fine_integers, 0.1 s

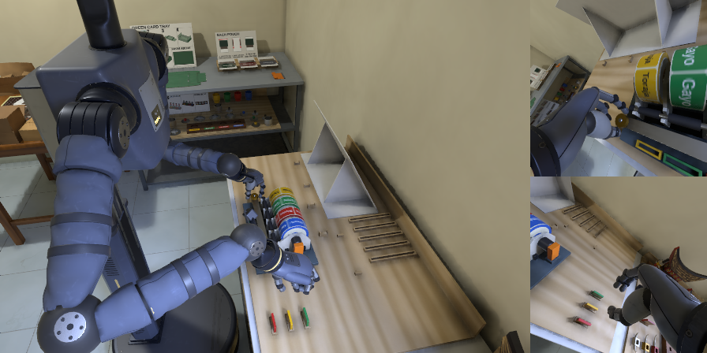R 446 -317 187, 0 0 -100, 99 13 0, 36, tips 15 21 124, 23 72 125, 6 73 125, -10 40 66, -22 39 60. L 363 136 77, 0 0 -100, -61 -79 0, 6, tips -3 -31 125, 31 -61 126, 6 -43 70, -10 -41 63, -22 -40 56. Base. Camera 358 -786 891, 4 78 -62, 100 -5 -1
44579,-31738,18700,20712,23608,11,3628,1482,2091,12386,2339,7181,12515,597,7255,12524,-998,3988,6636,-2161,3864,5991,36268,13619,7711,-29738,10099,24,630,-274,-3097,12460,3150,-6125,12587,630,-4328,6987,-952,-4087,6309,-2150,-4047,5598,0,0,0

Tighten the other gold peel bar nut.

44576,-31729,18707,20711,23607,10,3617,1508,2072,12389,2343,7186,12513,666,7309,12480,-999,3992,6644,-2146,3860,5995,36274,13637,7720,-29732,10103,20,1740,1014,-2287,12413,1908,-6893,12538,627,-4332,6962,-952,-4087,6234,-2138,-4047,5601,6,0,4
